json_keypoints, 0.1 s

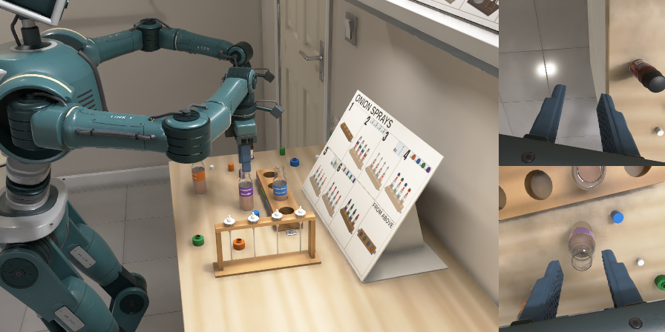R 481 -80 980, 0 0 -100, 0 -100 0, 42. L 539 296 945, 0 0 -100, -30 -95 0, 34. Base. Camera 301 -1313 1575, 14 89 -44, 98 -17 -4
{"right": {"points": [480.7, -79.8, 1099.9, 480.5, -49.3, 979.8, 480.7, -110.9, 980.0]}, "left": {"points": [539.1, 296.1, 1064.5, 531.2, 270.6, 944.4, 547.3, 322.0, 944.6]}, "base": [0.0, 0.0, 0.000]}

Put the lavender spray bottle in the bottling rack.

{"right": {"points": [480.2, -78.7, 1082.8, 480.2, -48.1, 962.8, 480.4, -109.7, 962.9]}, "left": {"points": [539.2, 296.1, 1064.5, 531.3, 270.8, 944.4, 547.2, 321.8, 944.5]}, "base": [0.0, 0.2, 0.000]}
